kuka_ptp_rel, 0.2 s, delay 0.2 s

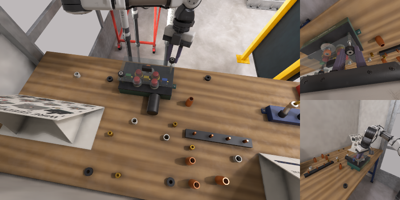R joints 32 109 -74 136 -83 97 -59, 546 186 143, 34 -8 -94, 26 97 1, 24. Torso joints 590. Base. Camera 988 156 609, -44 -7 -90, -16 99 0

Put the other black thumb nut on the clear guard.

PTP_REL {A1 -0.06, A2 -0.20, A3 -0.63, A4 0.22, A5 -0.56, A6 -0.29, A7 0.20}
GRIP(14.5)
